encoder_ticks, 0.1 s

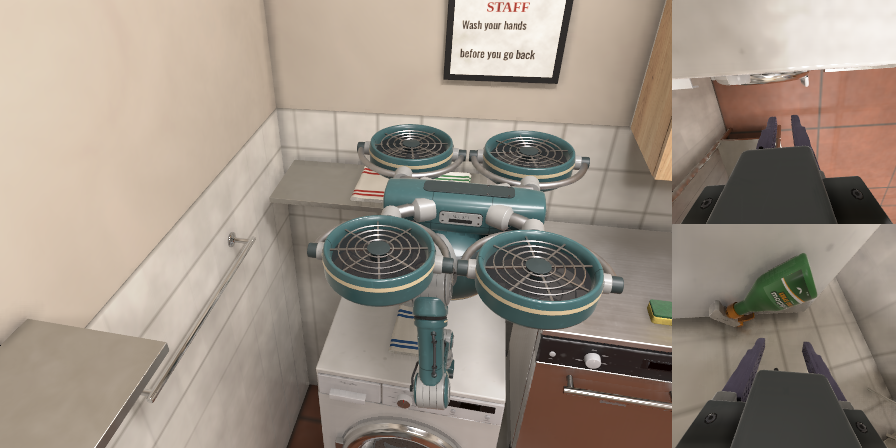R joints -28 -10 12 111 -51 -51 -90, 226 -378 986, 39 -70 -60, 92 25 31, 55. L joints -7 35 -90 118 -7 -83 2, -12 100 911, 0 1 -100, -100 -3 0, 20. Torso joints 782. Camera -40 1141 2225, 23 -79 -56, -97 -25 -5
1728,1939,2186,3310,1464,1473,1029,55,1969,2446,1025,3387,1970,1103,2075,20,782

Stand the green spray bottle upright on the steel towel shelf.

1748,1942,2219,3321,1545,1420,1044,55,1969,2445,1025,3385,1970,1104,2075,20,782
